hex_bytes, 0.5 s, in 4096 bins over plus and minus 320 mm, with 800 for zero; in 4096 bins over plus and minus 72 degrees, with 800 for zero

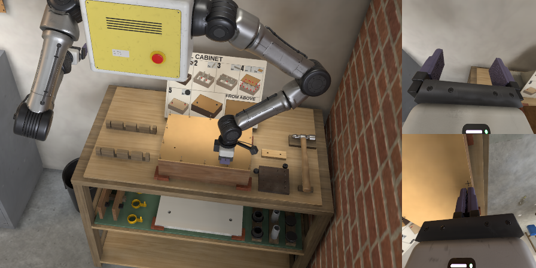R 159 1257 1057, 0 100 0, -11 0 -99, 2. L -450 1025 1415, 7 22 97, 99 8 -9, 94. Base. Camera 1416, 4 73 69, 100 -5 0

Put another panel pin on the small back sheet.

7F280682C800800800FFF800800800800800800000800800800
